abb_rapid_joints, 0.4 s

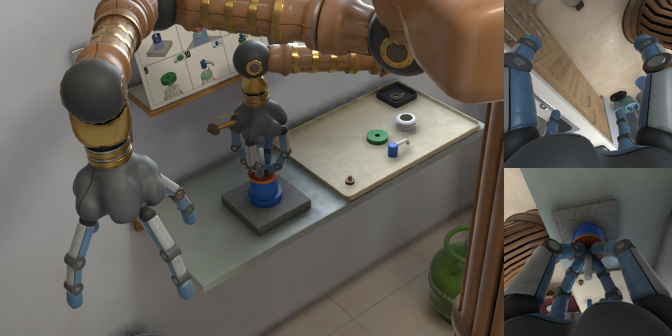R joints -36 59 -59 60 48 -97 116, 446 434 128, 0 0 -100, 85 -52 0, 23, tips 0 -21 178, 21 0 178, -1 22 178, -21 -1 178. L joints 51 92 80 119 -96 -97 -46, -65 728 399, 0 0 -100, 57 -82 0, 195, tips 0 110 179, 110 0 179, 0 -110 179, -110 0 179. Torso joints 404. Camera -844 661 1107, 79 -12 -60, -21 -97 -8
T_ROB_R: MoveAbsJ [-36.4,59.1,-59.2,59.8,48.0,-97.0,116.5], vmax, fine, tool0;
T_ROB_R: g_MoveTo 23.4;
T_ROB_R: Set_thumb [0.0,-21.0,177.9];
T_ROB_R: Set_index [21.5,0.1,177.7];
T_ROB_R: Set_middle [-0.9,22.0,177.9];
T_ROB_R: Set_ring [-21.3,-1.1,177.8];
T_ROB_L: MoveAbsJ [51.0,92.4,80.4,118.8,-96.5,-97.1,-45.7], vmax, fine, tool0;
T_ROB_L: g_MoveTo 195.4;
T_ROB_L: Set_thumb [0.0,109.8,178.8];
T_ROB_L: Set_index [109.8,0.0,178.8];
T_ROB_L: Set_middle [0.0,-109.9,178.8];
T_ROB_L: Set_ring [-109.8,0.0,178.8];
Set_torso [404.2];

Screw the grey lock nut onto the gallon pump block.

T_ROB_R: MoveAbsJ [-37.4,57.8,-56.1,59.7,44.9,-97.9,135.9], vmax, fine, tool0;
T_ROB_R: g_MoveTo 24.9;
T_ROB_R: Set_thumb [0.0,-22.4,178.2];
T_ROB_R: Set_index [22.7,0.0,177.9];
T_ROB_R: Set_middle [-0.7,23.1,177.9];
T_ROB_R: Set_ring [-22.5,-1.1,177.9];
T_ROB_L: MoveAbsJ [51.0,92.4,80.5,118.8,-96.4,-97.1,-45.6], vmax, fine, tool0;
Set_torso [405.7];
